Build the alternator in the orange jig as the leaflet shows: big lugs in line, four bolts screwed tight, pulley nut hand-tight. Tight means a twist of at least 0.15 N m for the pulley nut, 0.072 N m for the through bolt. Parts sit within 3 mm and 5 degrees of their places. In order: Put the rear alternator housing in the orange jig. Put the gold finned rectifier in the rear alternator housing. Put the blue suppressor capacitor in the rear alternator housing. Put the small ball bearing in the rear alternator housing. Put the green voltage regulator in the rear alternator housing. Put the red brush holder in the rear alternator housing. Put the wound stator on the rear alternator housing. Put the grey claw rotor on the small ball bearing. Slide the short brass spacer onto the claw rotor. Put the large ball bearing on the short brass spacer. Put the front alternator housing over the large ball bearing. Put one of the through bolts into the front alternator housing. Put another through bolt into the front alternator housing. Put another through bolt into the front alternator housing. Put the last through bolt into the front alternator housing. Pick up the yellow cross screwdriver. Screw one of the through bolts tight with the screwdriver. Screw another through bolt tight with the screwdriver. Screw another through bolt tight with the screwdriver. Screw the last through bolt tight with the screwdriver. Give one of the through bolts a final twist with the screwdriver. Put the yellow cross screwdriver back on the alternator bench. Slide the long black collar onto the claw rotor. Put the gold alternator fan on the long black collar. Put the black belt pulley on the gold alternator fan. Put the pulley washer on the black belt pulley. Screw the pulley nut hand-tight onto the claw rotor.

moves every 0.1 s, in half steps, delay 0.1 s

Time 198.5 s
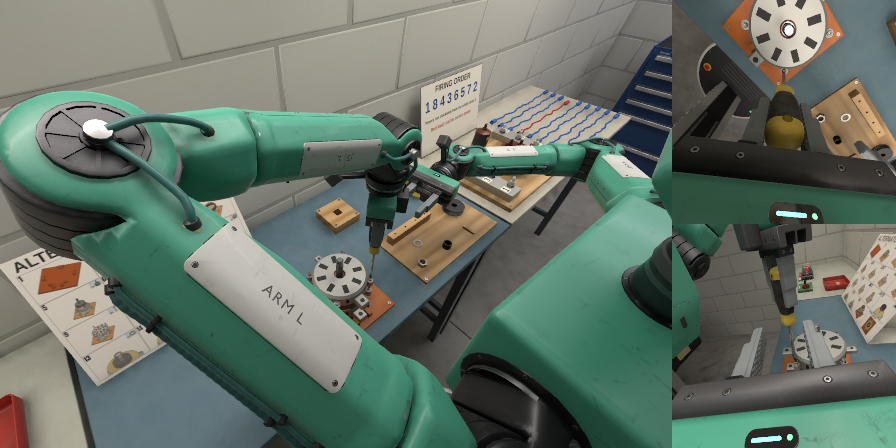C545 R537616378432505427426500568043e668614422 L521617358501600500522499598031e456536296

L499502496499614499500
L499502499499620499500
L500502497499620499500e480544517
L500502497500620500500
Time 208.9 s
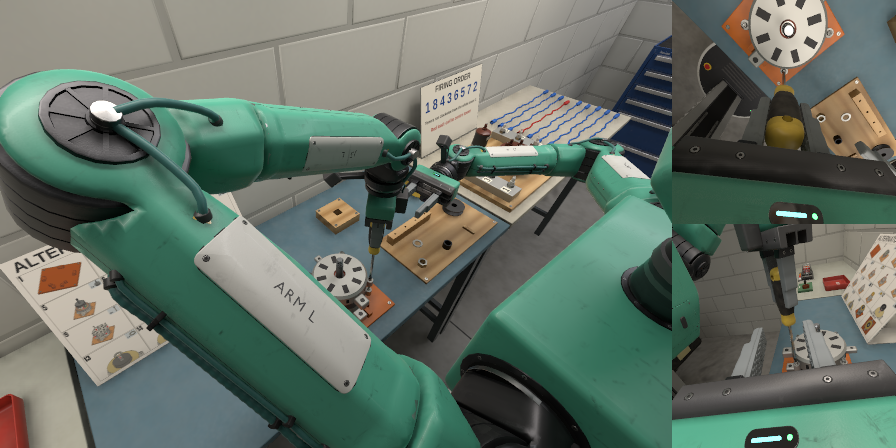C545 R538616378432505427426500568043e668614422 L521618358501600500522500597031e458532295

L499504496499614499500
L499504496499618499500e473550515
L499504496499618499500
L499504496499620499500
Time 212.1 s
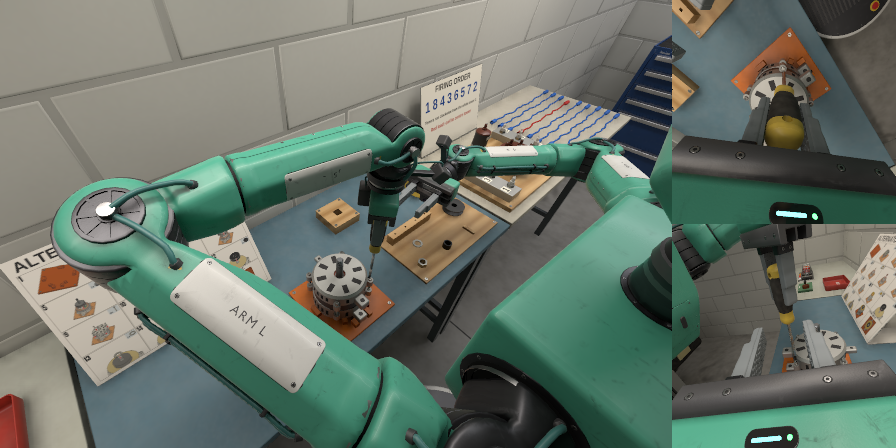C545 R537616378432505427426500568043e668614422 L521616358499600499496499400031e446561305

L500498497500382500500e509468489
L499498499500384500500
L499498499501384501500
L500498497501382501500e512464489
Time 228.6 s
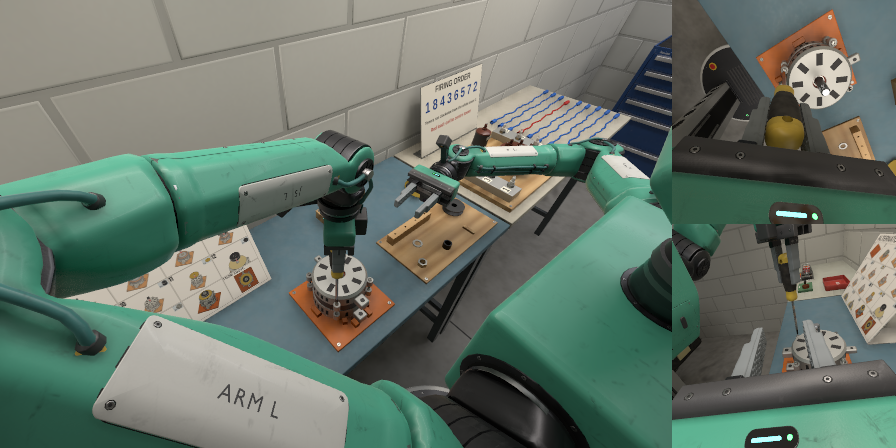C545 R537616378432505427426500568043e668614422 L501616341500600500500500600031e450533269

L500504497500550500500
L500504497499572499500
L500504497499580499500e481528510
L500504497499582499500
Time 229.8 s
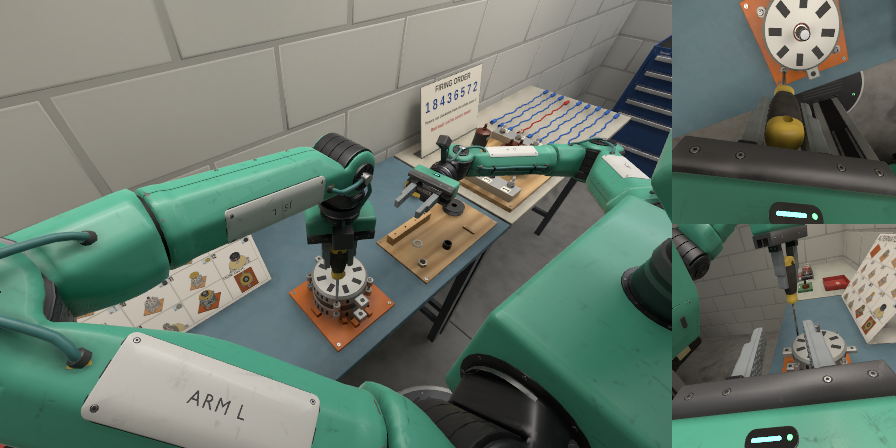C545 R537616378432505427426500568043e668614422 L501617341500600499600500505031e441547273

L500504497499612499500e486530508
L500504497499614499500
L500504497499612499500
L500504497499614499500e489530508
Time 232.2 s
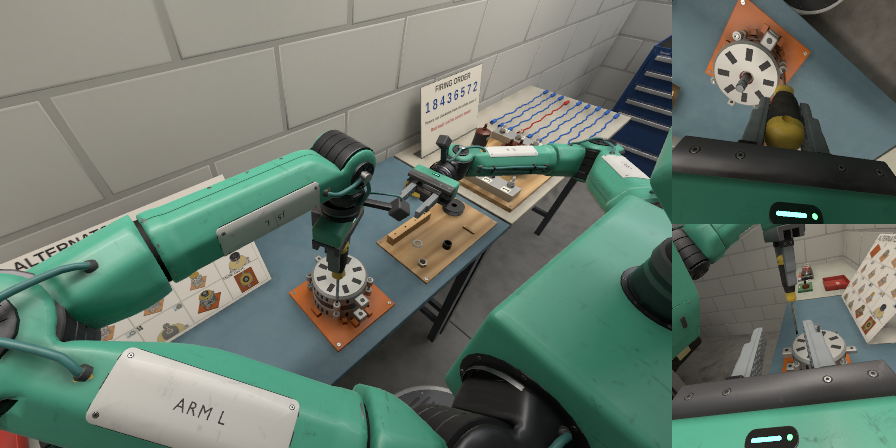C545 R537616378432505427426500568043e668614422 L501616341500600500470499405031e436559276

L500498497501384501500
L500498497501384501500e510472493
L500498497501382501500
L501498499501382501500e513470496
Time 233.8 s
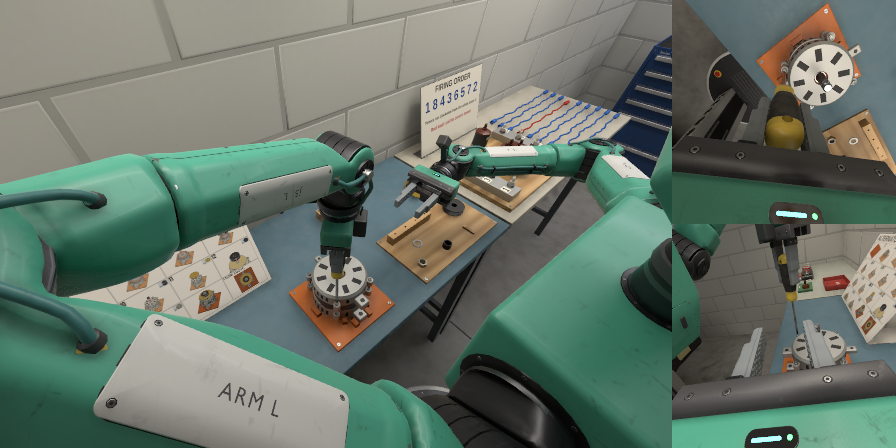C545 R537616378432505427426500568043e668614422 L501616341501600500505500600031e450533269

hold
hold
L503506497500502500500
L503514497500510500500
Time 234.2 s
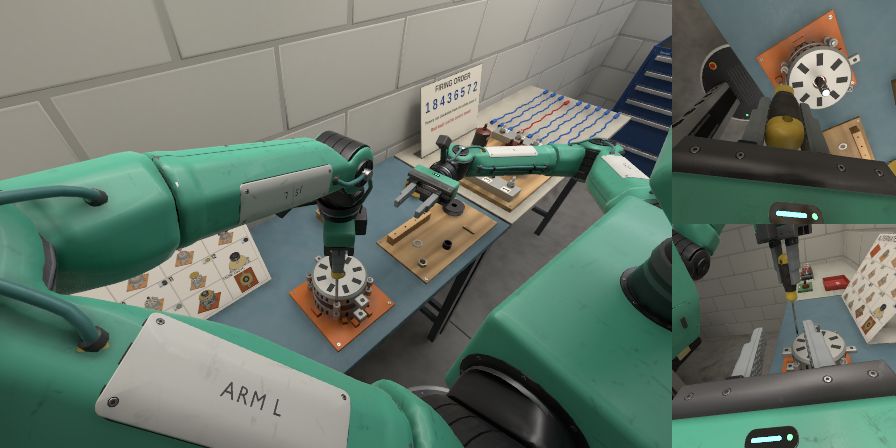C545 R537616378432505427426500568043e668614422 L501617341501600500500500600031e450532269

L501510499500550500500e488518511
L501504499499594499500e477532511
L500504497499614499500
L500504497500618497500
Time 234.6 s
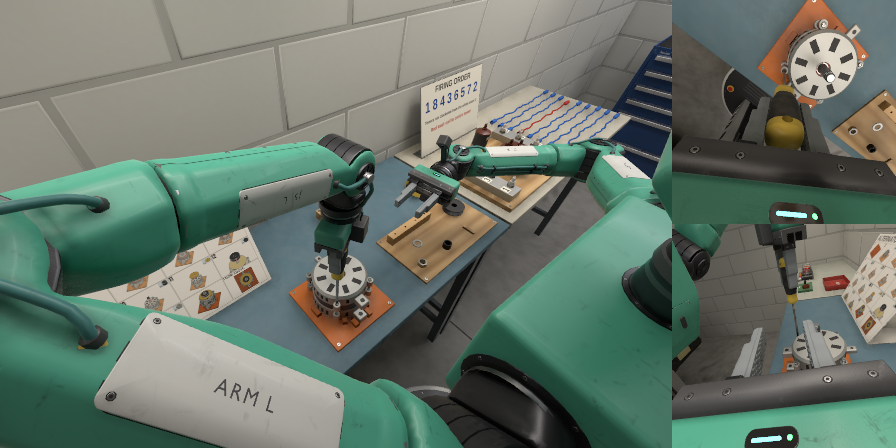C545 R537616378432505427426500568043e668614422 L501617341500600500544500590031e448535271

L500504497500620497500e474542508
L500504497499620499500
L500504497499620499500e481536510
L500504497499620499500
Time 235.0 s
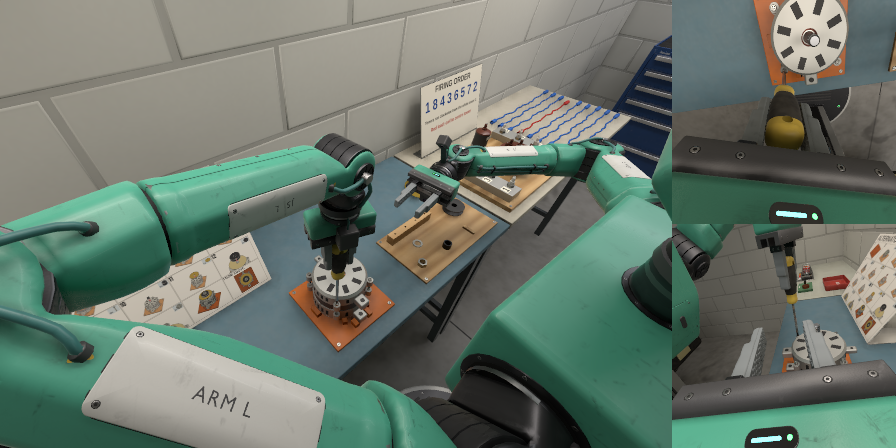C545 R537616378432505427426500568043e668614422 L501617341500600499597500524031e443543272

L500504497499620499500e483536508
L500504497499618499500
L500504497499618499500e486534511
L500504497499620499500
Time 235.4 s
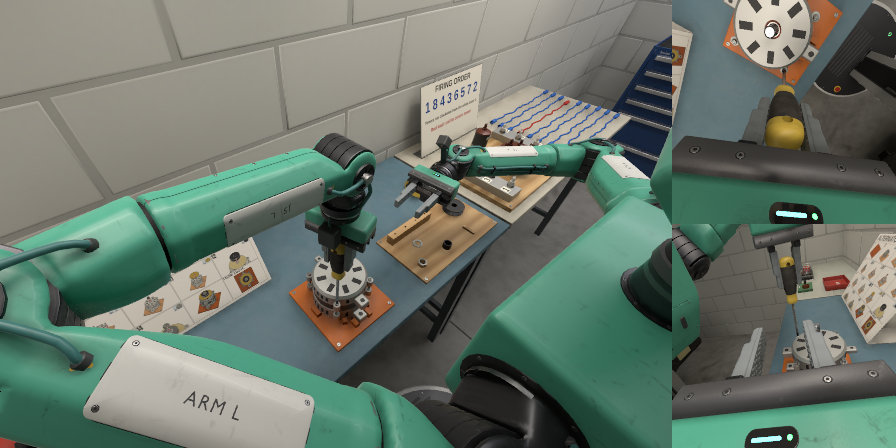C545 R537616378432505427426500568043e668614422 L501617341499600499574500433031e439552274

L500504497499620499500e486530505
L500504497499620499500
L500504497499620499500e490530507
L500504497499620499500
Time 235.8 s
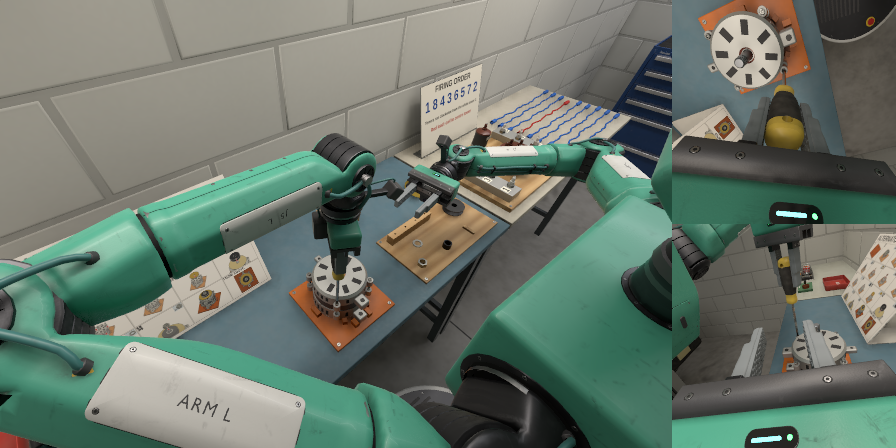C545 R537616378432505427426500568043e668614422 L501617341499600500506500400031e437556275

L500504497499620499500e490530507
L500504497500618500500
L502504496500620500500e491528505
L500504497499620499500
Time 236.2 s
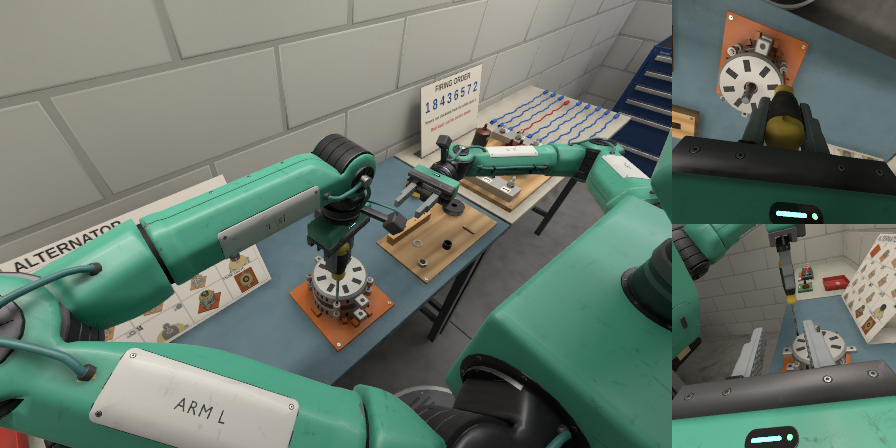C545 R537616378432505427426500568043e668614422 L501618341499600500427500431031e436562276

L500504497499620499500e493528507
L500502497499610499500
L500496497500566500500
L500488497500512500500
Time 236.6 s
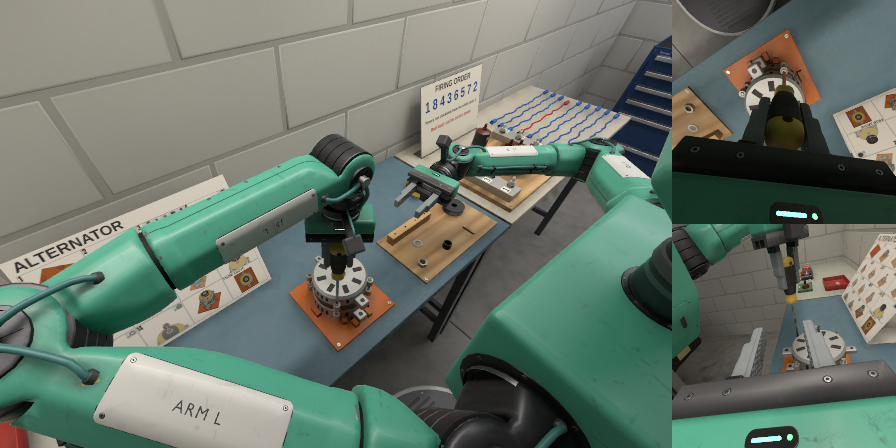C545 R537616378432505427426500568043e668614422 L501618341500600500400500505031e434567277

L503488497500452500500
L503494497501408501500e506474494
L501498499501386501500
L500498497501382501500e507474493
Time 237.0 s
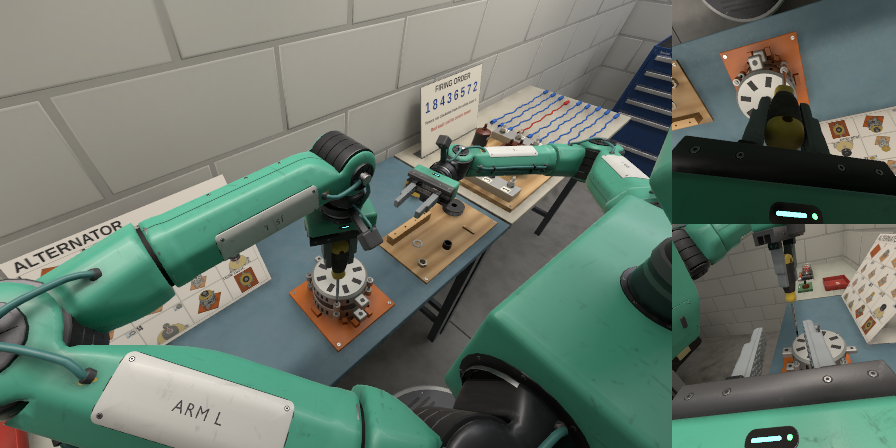C545 R537616378432505427426500568043e668614422 L501616341499600500407500463031e435565277

L500498497500384500500
L500498497500384500500e509474495
L501498499501384501500
L501498499501382501500e509472495
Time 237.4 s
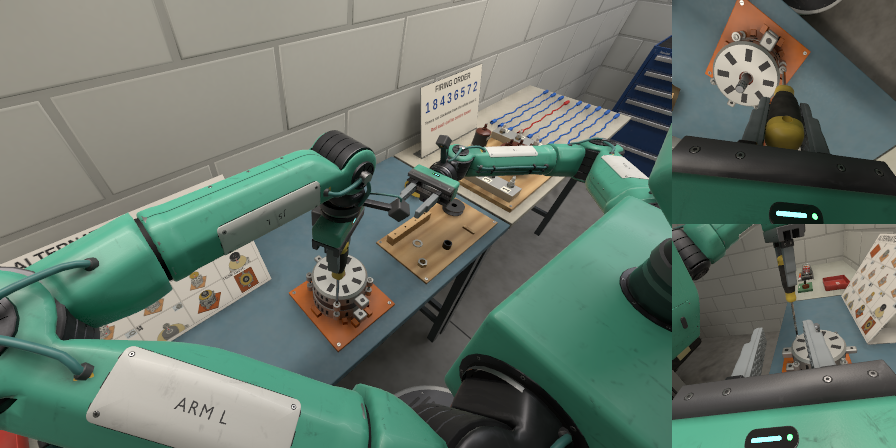C545 R537616378432505427426500568043e668614422 L501616341499600499468499405031e437559276

L500498497503382500500
L500498497503382500500e510474493
L500498497500384500500
L501498499500384500500e513470496
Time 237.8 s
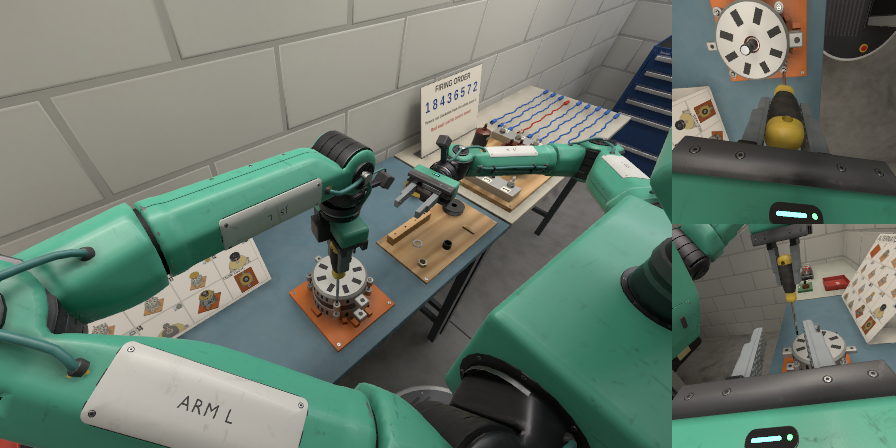C545 R537616378432505427426500568043e668614422 L501616341500600500552500415031e438553274

L501498499501382501500
L500498497501382501500e516468493
L500498497501382501500
L500498497501384501500e517468495
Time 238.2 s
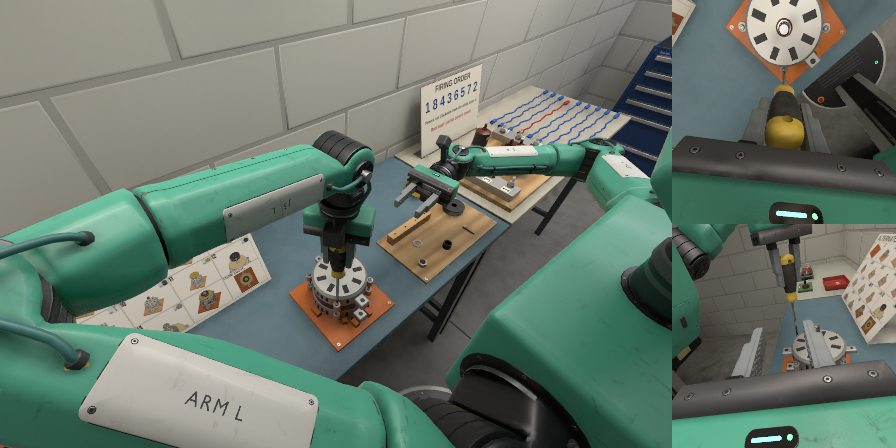C545 R537616378432505427426500568043e668614422 L501616341500600499599500485031e441547272

L501498499500384500500
L503498497500382500500e520466495
L500498497501384501500
L500498497501384501500e526462495
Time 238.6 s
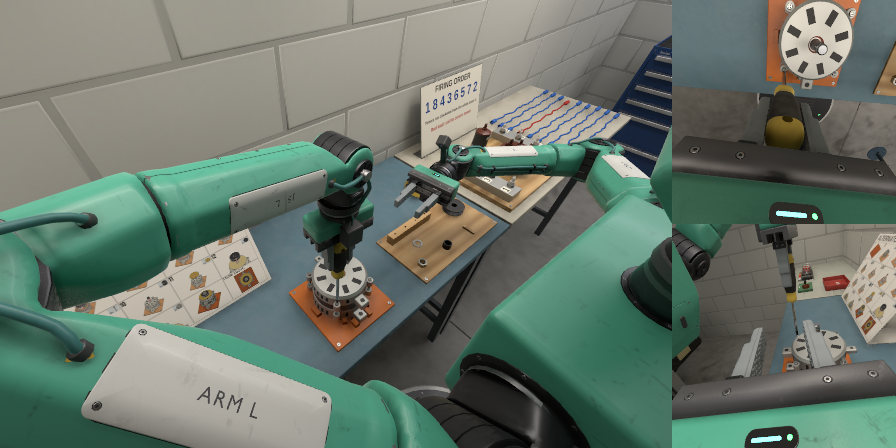C545 R537616378432505427426500568043e668614422 L501616341501600500568500573031e446538270

L501498499501382501500
L501498499500392500500
L500498497500432500500
L500498497500474500500
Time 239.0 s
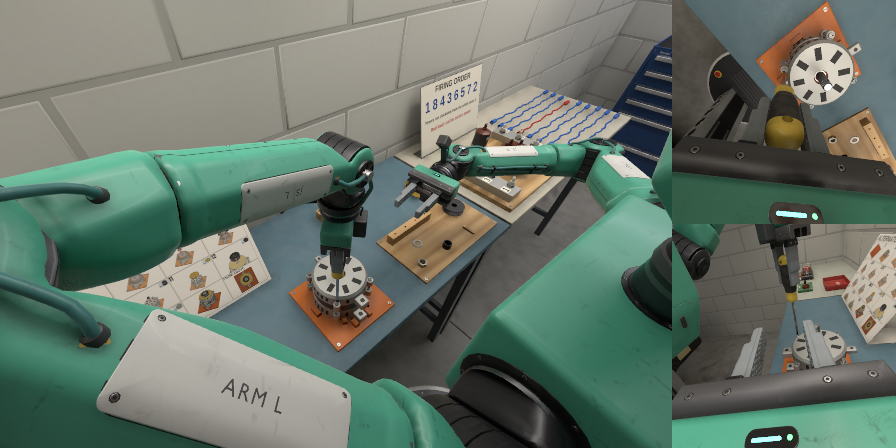C545 R537616378432505427426500568043e668614422 L501616341501600500502500600031e451531269

hold
hold
L500506497
L500512497500508500500e500502508
L500510497500548500500e490516510
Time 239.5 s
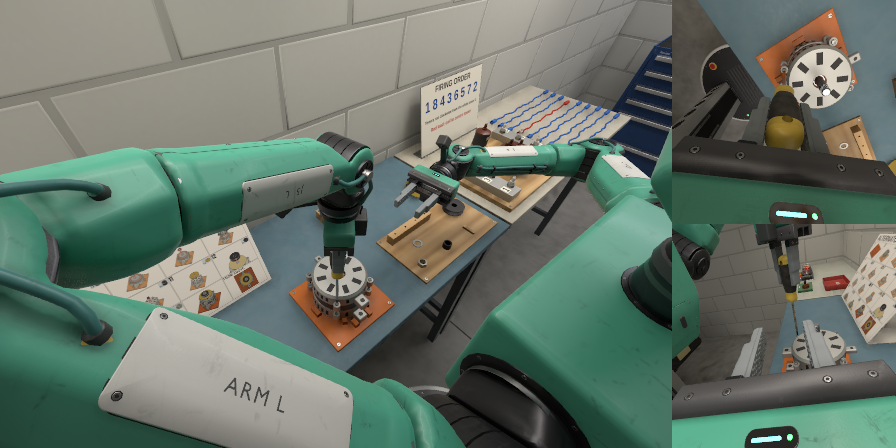C545 R537616378432505427426500568043e668614422 L501617341501600500500500600031e451531269

L500504497500592500500e477534511
L500504497500616500500
L500504497499618499500
L500504497499618499500e476542509
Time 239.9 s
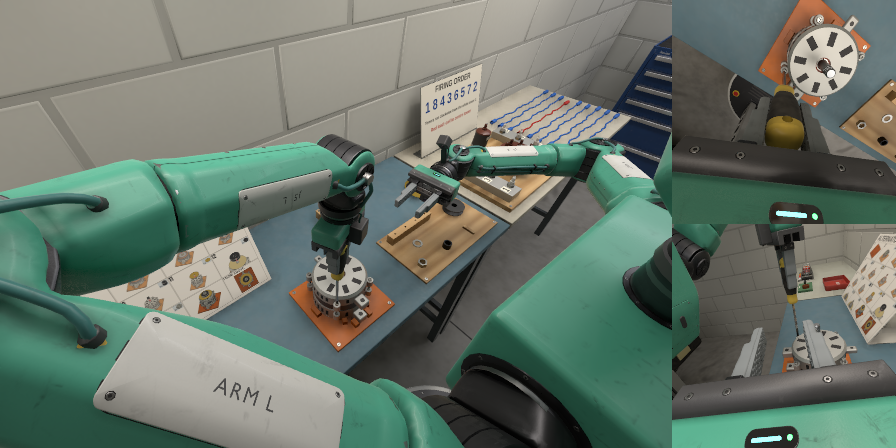C545 R537616378432505427426500568043e668614422 L501618341500600500554500584031e447536271

L500504497499620499500
L500504497499620499500e477538508
L499504496500620497500
L499504496500618497500e483538508
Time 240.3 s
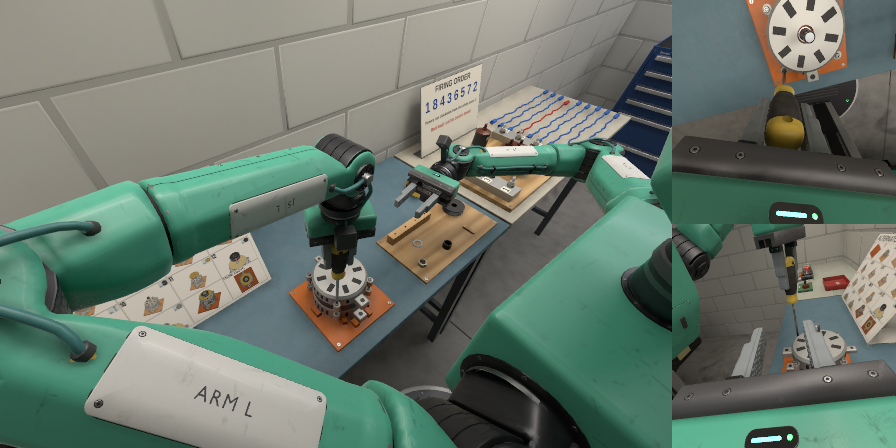C545 R537616378432505427426500568043e668614422 L501618341500600499599500513031e443544272

L500504497499620499500
L500504497499618499500e487532510
L500504497499618499500
L500504497500620500500e487532510
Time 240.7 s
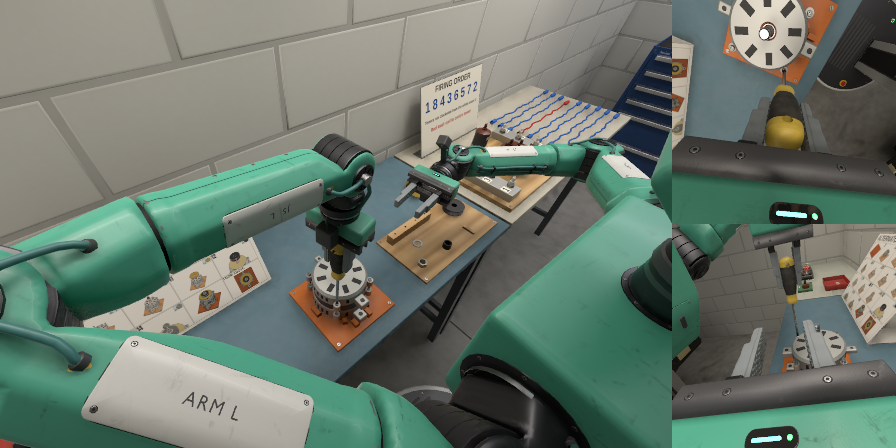C545 R537616378432505427426500568043e668614422 L501618341500600499574500433031e440551273

L500504497500620500500
L500504497499620499500e489530508
L500504497499620499500
L500504497499620499500e490530507
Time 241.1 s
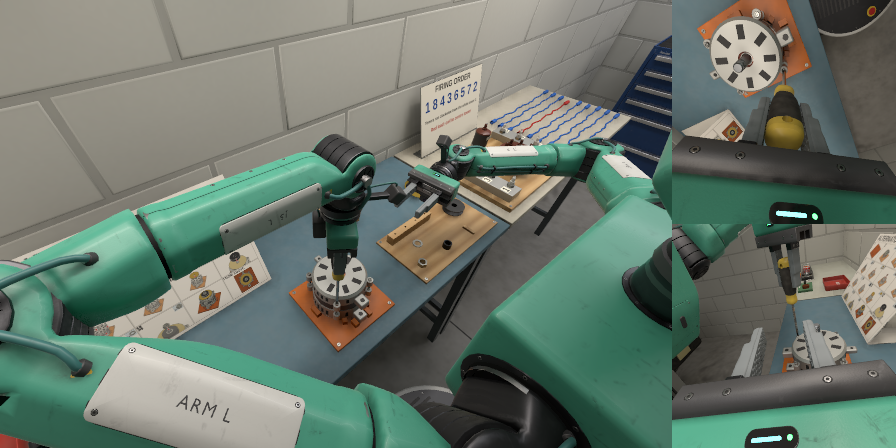C545 R537616378432505427426500568043e668614422 L501618341499600500485500401031e437558275

L500504497499620499500
L500504497500620500500e493530507
L500504497500620500500
L500504497500620500500e493528507
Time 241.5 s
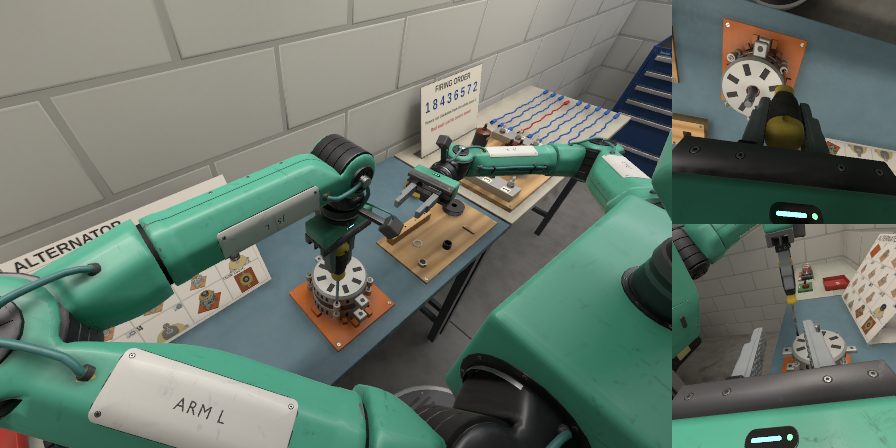C545 R537616378432505427426500568043e668614422 L501618341500600500421500439031e435562276

L500502497499612499500
L500496497500568500500
L500488497500512500500
L500488497500452500500e504482496
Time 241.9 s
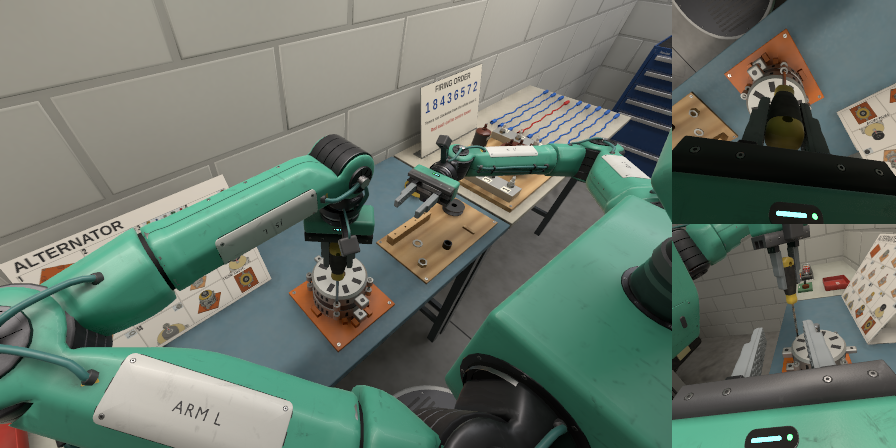C545 R537616378432505427426500568043e668614422 L501618341500600500400500507031e434567277

L501494499501408501500e507474496
L501498499501386501500
L501498499500382500500e507476496
L500498497500382500500
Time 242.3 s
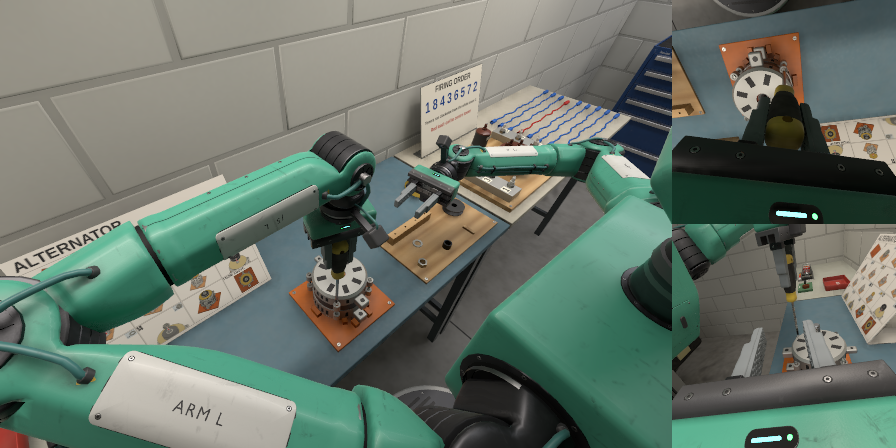C545 R537616378432505427426500568043e668614422 L501616341499600500412500453031e435563276

L500498497501384501500e509474495
L500498497501384501500
L500498497501384501500e510472493
L500498497503384500500
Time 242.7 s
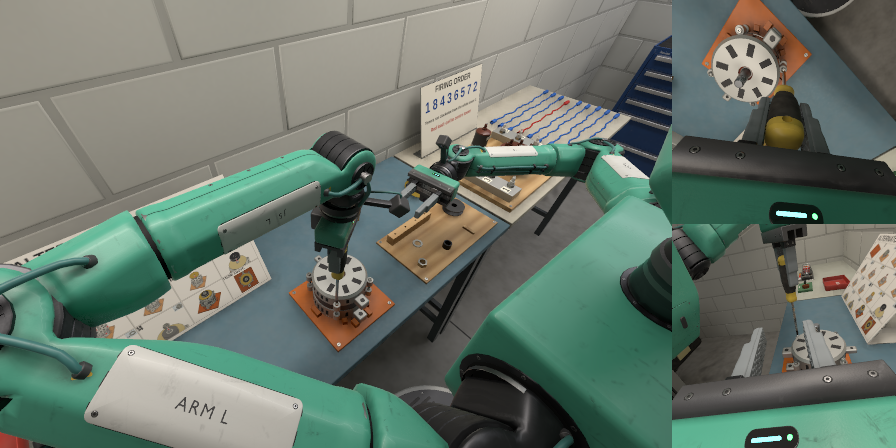C545 R537616378432505427426500568043e668614422 L501616341499600500490500400031e438555274

L501498499503384500500e510472493
L501498499500384500500
L500498497500382500500e513470496
L500498497501384501500
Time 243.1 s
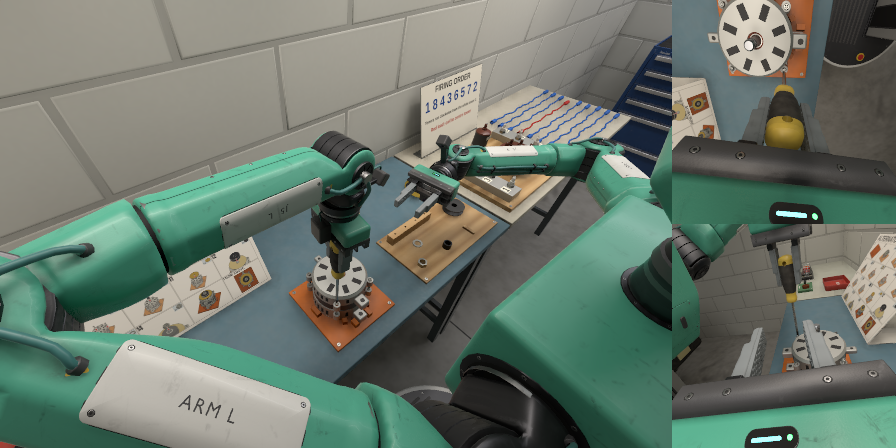C545 R537616378432505427426500568043e668614422 L501616341500600499561500421031e439551273

L503498497501384501500e516468493
L503498497500382500500
L500498497501382501500e519468493
L500498497501382501500
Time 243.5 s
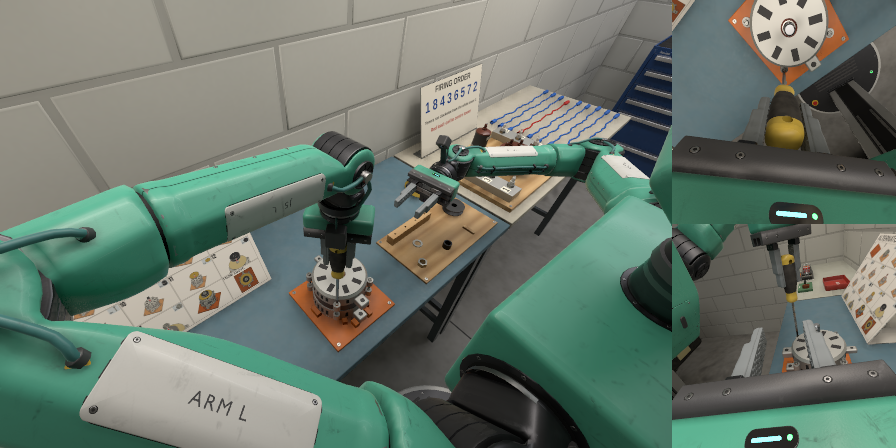C545 R537616378432505427426500568043e668614422 L501616341500600499600500507031e444543271

L500498497501384501500e521464496
L501498499500382500500
L501498499500382500500e527460496
L501498499501382501500
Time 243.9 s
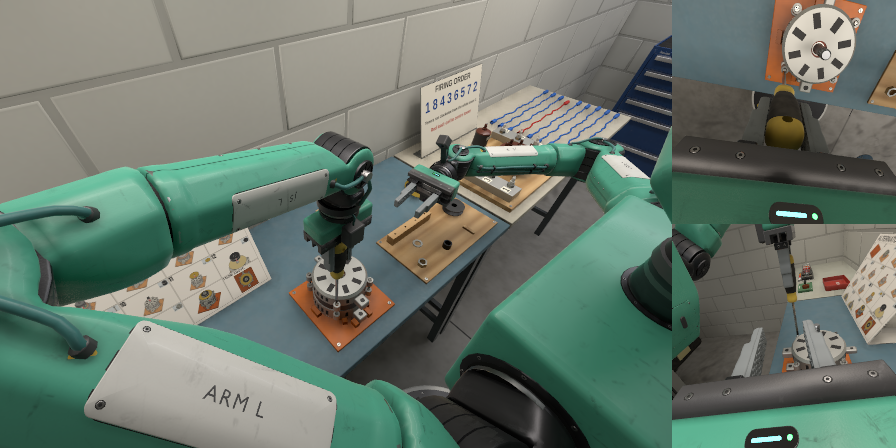C545 R537616378432505427426500568043e668614422 L501617341501600499559500581031e449535270

L500498497501392501500
L500498497500432500500
L500498497500476500500
hold
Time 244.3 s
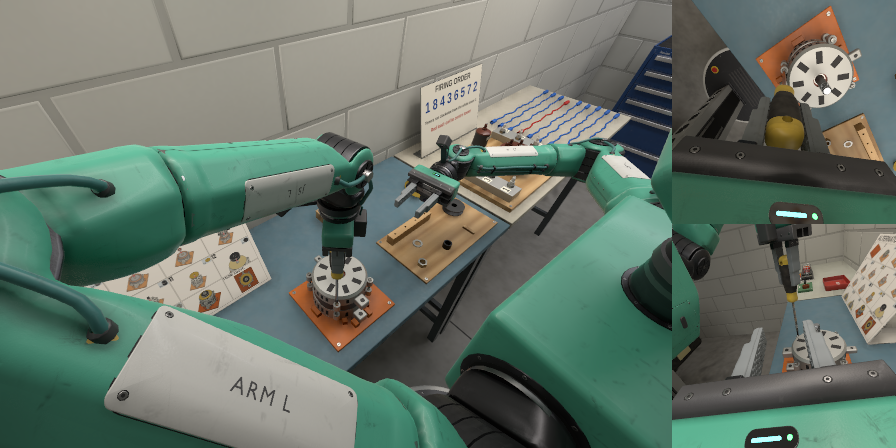C545 R537616378432505427426500568043e668614422 L501617341501600500502500600031e452530269

hold
L503506497500500500500
L503512497500508500500
L500508497500548500500e489516508
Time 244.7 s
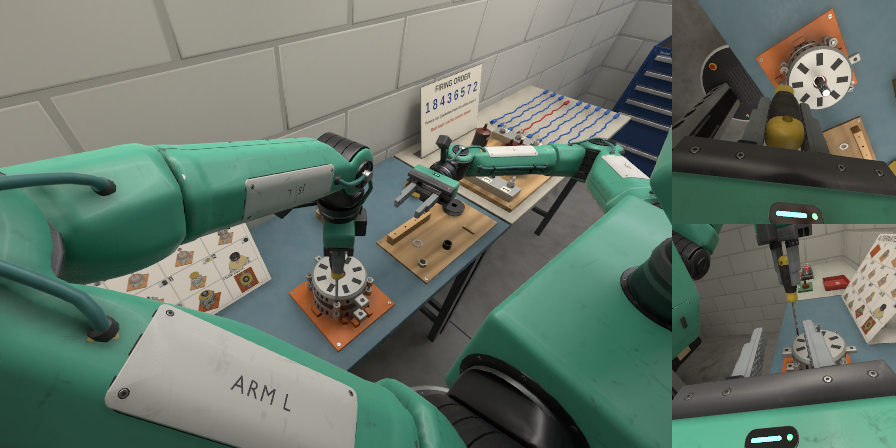C545 R537616378432505427426500568043e668614422 L501617341501600500500500600031e452530269

L500504497499592499500e477532508
L500504497499614499500
L500504497499618499500
L500504497500620497500e473542509
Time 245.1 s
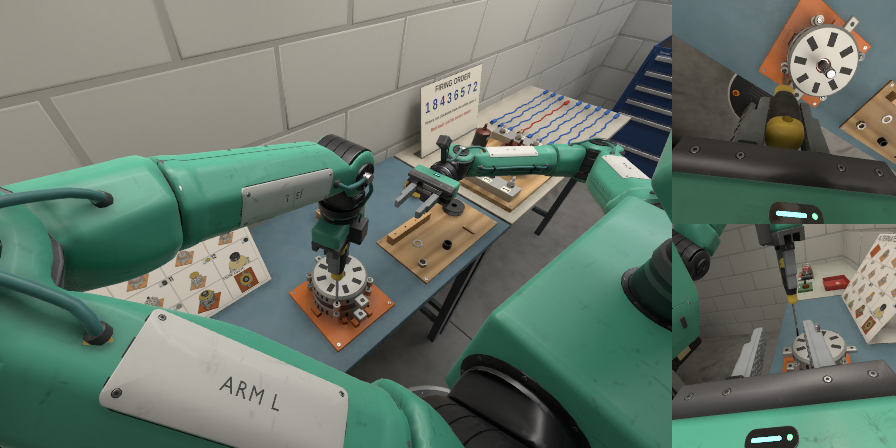C545 R537616378432505427426500568043e668614422 L501618341500600499562500578031e447538271

L500504497500618497500
L500504497500620500500
L500504497499618499500e479538509
L500504497499618499500
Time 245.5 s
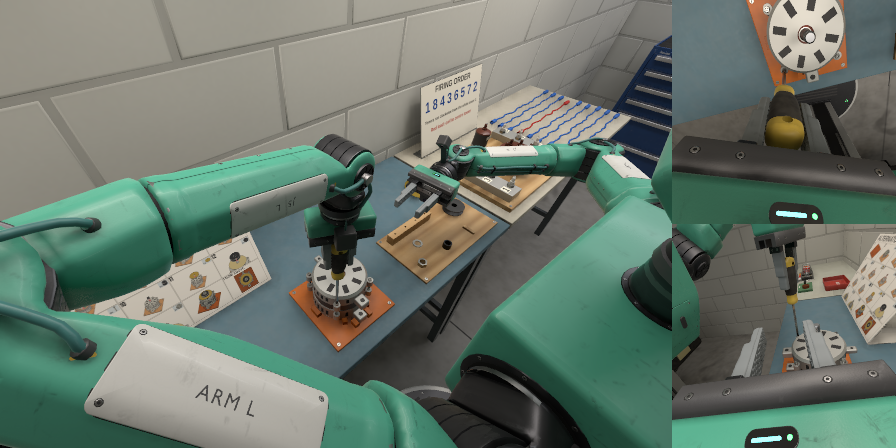C545 R537616378432505427426500568043e668614422 L501618341500600499599500513031e443543272

L500504497499620499500e483534508
L500504497499620499500
L500504497499620499500e486532508
L500504497499620499500
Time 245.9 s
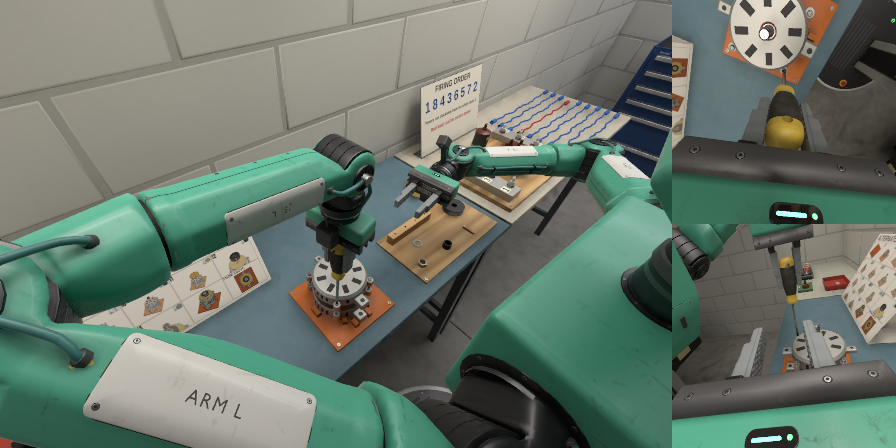C545 R537616378432505427426500568043e668614422 L501618341499600499574500433031e440550274

L500504497499620499500e486530505
L500504497499620499500
L500504497500618500500
L500504497500620500500e489530505
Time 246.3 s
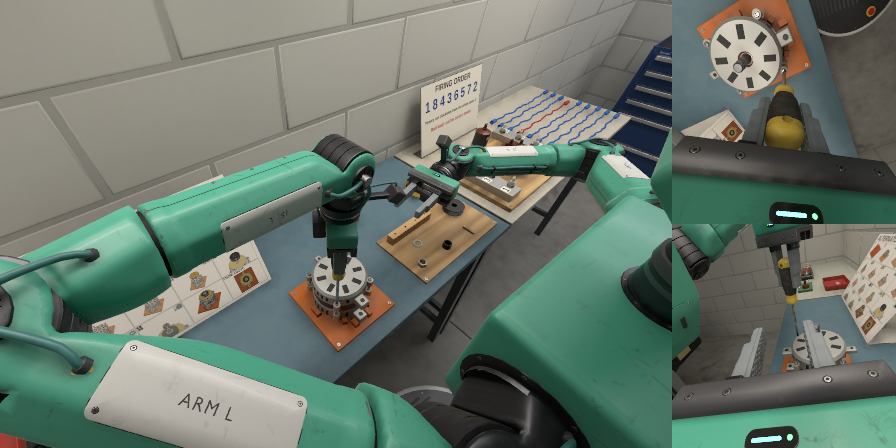C545 R537616378432505427426500568043e668614422 L501618341499600500496500400031e438556275

L500504497499620499500
L500504497500622500500e491528505
L500502497500620500500
L500502497499618499500e491528505
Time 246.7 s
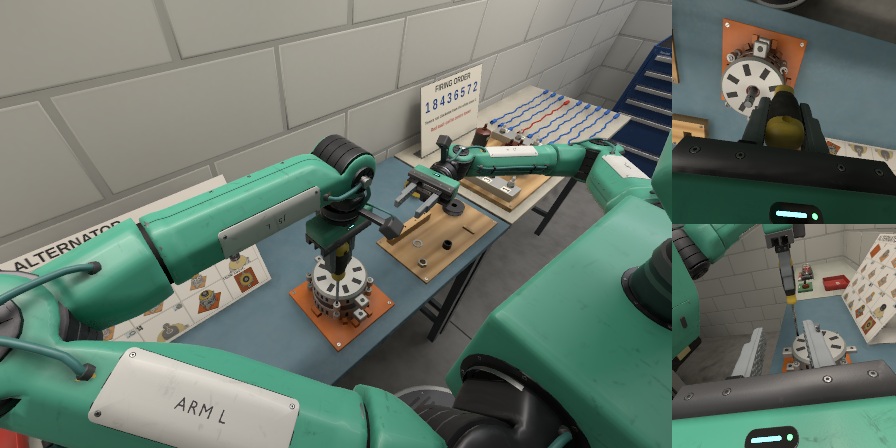C545 R537616378432505427426500568043e668614422 L501618341499600501414500449031e435563276

L500502497500610500500
L500494497500566500500
L501488499500512500500
L501488499500452500500e506480497
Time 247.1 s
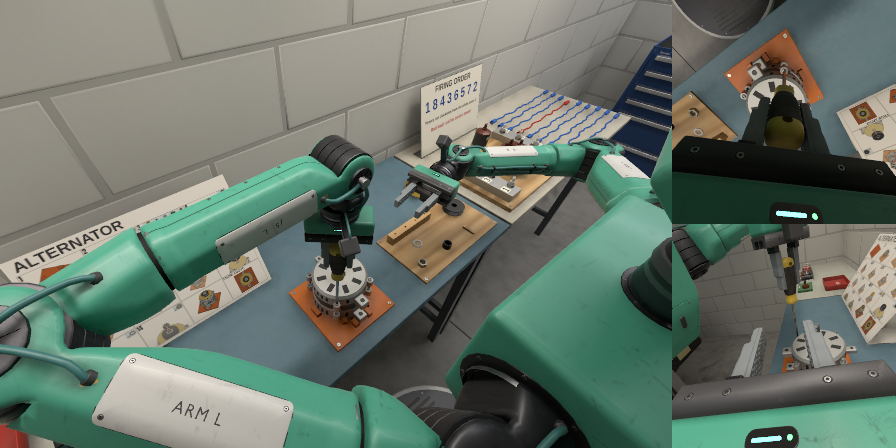C545 R537616378432505427426500568043e668614422 L501618341500600501400500507031e434566277

L503494497501408501500e507474496
L502498496501388501500
L500498497500384500500e507476496
L499498499500382500500
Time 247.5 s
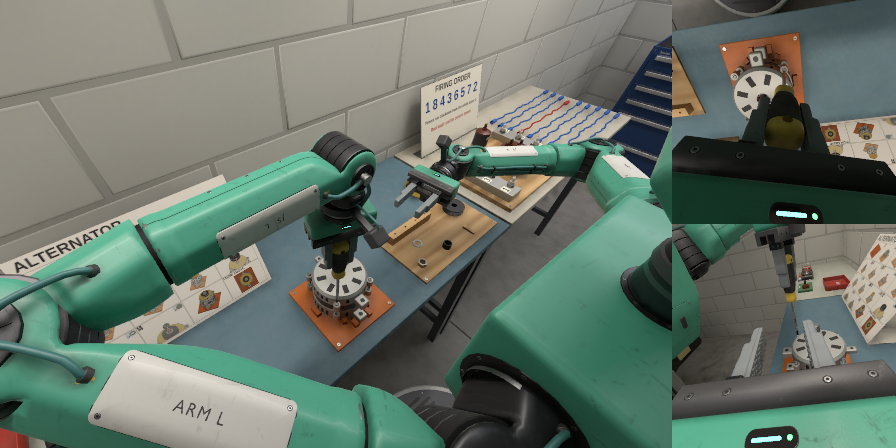C545 R537616378432505427426500568043e668614422 L501616341499600501412500453031e436562276

L501498499501382501500e509472495
L500498497501384501500
L500498497503384500500e510474493
L500498497503382500500
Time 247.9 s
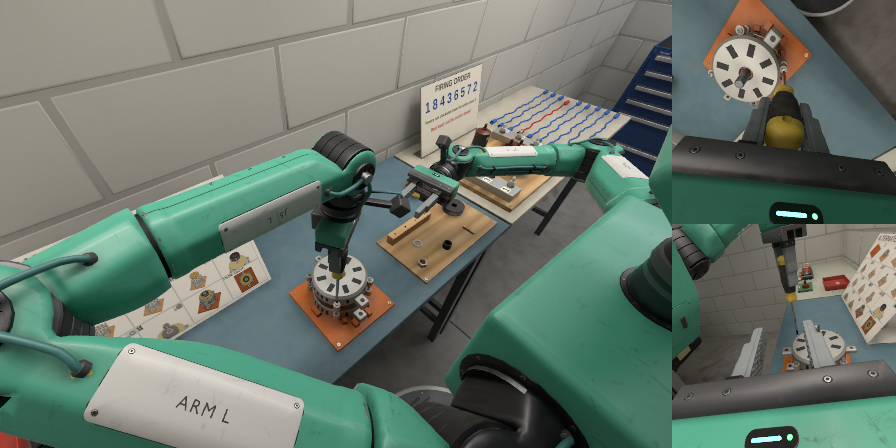C545 R537616378432505427426500568043e668614422 L501616341499600500479500402031e438556275

L503498497500384500500e513472499
L501498499500382500500
L501498499501382501500e514470495
L500498497501384501500
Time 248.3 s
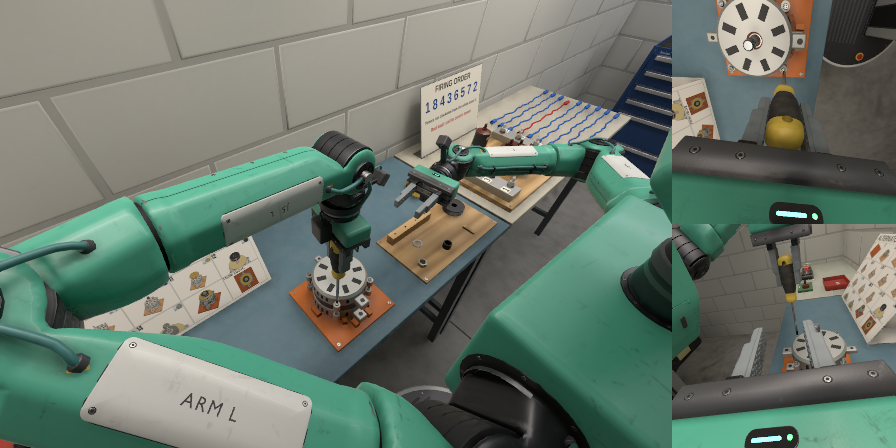C545 R537616378432505427426500568043e668614422 L501617341500600499562500421031e440550273

L500498497501384501500e516468493
L500498497501384501500
L502498496500382500500e519464493
L503498497500382500500
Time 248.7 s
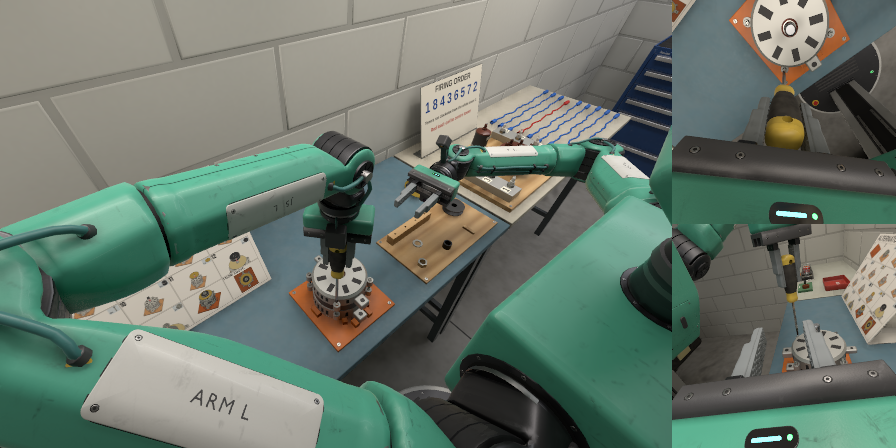C545 R537616378432505427426500568043e668614422 L501617341500600499600500507031e444541271

L501498499501384501500
L501498499501382501500e526462495
L500498497501382501500
L500498497501382501500e531458495
